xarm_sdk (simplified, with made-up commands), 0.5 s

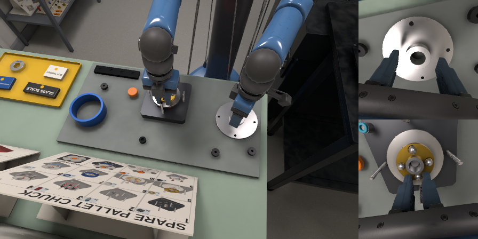R 512 -122 77, 0 0 -100, -10 99 0, 18. L 486 117 56, 0 0 -100, 97 -26 0, 65. Base. Camera 853 40 659, -44 -14 -89, -29 96 -1
right.set_servo_cartesian([511.7, -122.1, 77.2, -179.9, 0.0, -174.0])
right.set_gripper_position(164)
left.set_servo_cartesian([486.1, 117.1, 55.7, 179.9, -0.1, 75.1])
left.set_gripper_position(586)
base.move(0.0, 0.0, 0.0)

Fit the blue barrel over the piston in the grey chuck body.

right.set_servo_cartesian([518.9, -141.7, 120.3, -180.0, 0.1, -173.0])
right.set_gripper_position(228)
base.move(0.1, 0.0, 0.0)
